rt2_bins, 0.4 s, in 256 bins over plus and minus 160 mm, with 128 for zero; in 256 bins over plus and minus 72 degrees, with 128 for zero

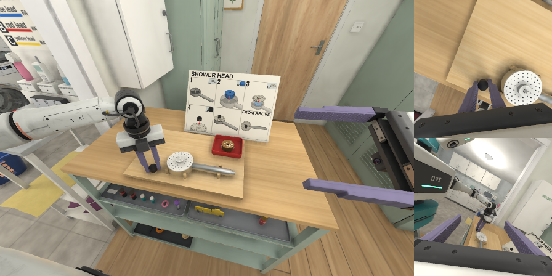R 380 -88 296, -7 100 -7, 94 9 34, 128. L 423 319 34, 0 0 -100, 61 -79 0, 29. Camera 151 25 465, 73 22 -64, 29 -96 0

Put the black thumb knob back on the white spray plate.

0 128 128 128 128 128 128 0 143 99 169 128 128 131 226
